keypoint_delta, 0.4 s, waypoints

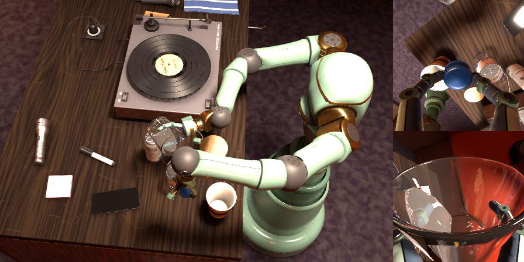R -62 972 555, -92 6 -38, -14 -97 19, 64, tips 0 -37 96, 0 38 97. L 2 978 399, 1 100 0, -77 1 64, 26, tips 0 18 96, 0 -19 96. Camera 1217, 3 86 51, 100 -3 0

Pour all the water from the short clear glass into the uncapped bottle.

R501498499496482505504511494t500532495i500454486 L500500500512499490488500510t500490497i500515495
